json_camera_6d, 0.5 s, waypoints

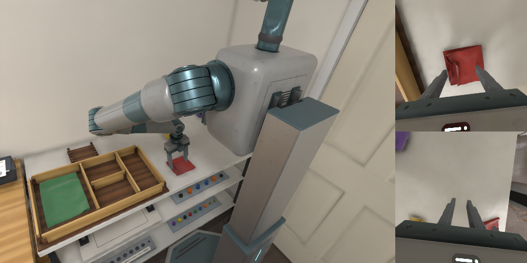R 46 -61 1438, -9 94 33, 32 34 -88, 34. L -107 174 1203, 0 78 63, 80 -37 47, 85. Base. Camera 855, 12 -82 -56
{"right": {"position": [0.046, -0.061, 1.438], "rotation": [0.943, -0.031, 0.331, 0.321, 0.339, -0.884], "gripper": 0.034}, "left": {"position": [-0.107, 0.174, 1.203], "rotation": [-0.599, -0.505, 0.622, 0.801, -0.374, 0.467], "gripper": 0.085}, "base": [0.000, 0.000, 0.000]}

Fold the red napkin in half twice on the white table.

{"right": {"position": [0.046, -0.061, 1.438], "rotation": [0.943, -0.030, 0.331, 0.322, 0.339, -0.884], "gripper": 0.034}, "left": {"position": [-0.112, 0.177, 1.202], "rotation": [-0.598, -0.504, 0.623, 0.800, -0.344, 0.491], "gripper": 0.088}, "base": [0.000, 0.000, 0.000]}
